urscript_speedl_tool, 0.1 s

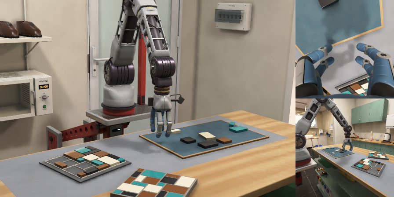R 60 495 1529, -1 100 0, 25 0 -97, 56, tips 18 -36 146, 18 36 146, -18 35 147, -18 -36 147. Camera 570, 1 23 97, 100 -2 0

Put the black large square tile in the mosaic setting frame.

speedl(in_tool([0.203, -0.044, -0.003, 0.01, -0.02, -0.56]), a=5)
rq_move(142)
set_thumb([0.000, 0.000, 0.000])
set_index([0.000, 0.000, 0.000])
set_middle([0.000, 0.000, 0.000])
set_ring([0.000, 0.000, 0.000])
